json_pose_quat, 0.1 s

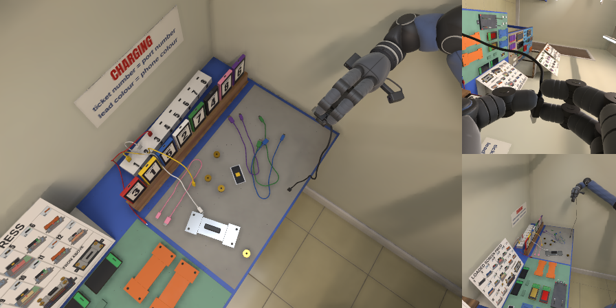R 187 -851 1334, 83 53 -18, 11 16 98, 1, tips 0 -13 158, 15 11 159, -15 10 160. Base. Camera 427 -610 1880, -8 -35 -94, -98 19 1
{"arm": {"position": [0.187, -0.851, 1.334], "rotation": [0.329, 0.341, 0.687, 0.550], "gripper": 0.001, "thumb": [0.000, -0.013, 0.158], "index": [0.015, 0.011, 0.159], "middle": [-0.015, 0.010, 0.160]}, "base": [0.000, 0.000, 0.000]}

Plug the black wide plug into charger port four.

{"arm": {"position": [0.184, -0.854, 1.335], "rotation": [0.316, 0.359, 0.668, 0.571], "gripper": 0.000, "thumb": [0.000, -0.006, 0.154], "index": [0.015, 0.007, 0.157], "middle": [-0.015, 0.004, 0.156]}}
